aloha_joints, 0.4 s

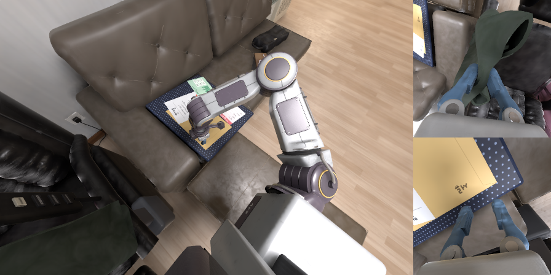R joints 114 34 56 110 64 -12 -88, 370 -193 203, 0 0 -100, -94 34 0, 30. L joints 170 3 -7 76 64 -100 -71, 337 296 563, 0 -18 -98, 0 98 -18, 8. Torso joints 396. Base. Camera 198 -41 793, 24 -27 -93, -74 -68 0
[2.959, 0.044, -0.116, 1.330, 1.120, -1.751, -1.238, 0.11, 1.995, 0.598, 0.971, 1.912, 1.123, -0.214, -1.534, 0.42, 0.396, 0.000, 0.000, 0.000]

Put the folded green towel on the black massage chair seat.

[2.961, 0.044, -0.112, 1.333, 1.124, -1.750, -1.239, 0.06, 1.996, 0.601, 0.969, 1.915, 1.125, -0.213, -1.535, 0.42, 0.396, 0.061, 0.086, -0.003]
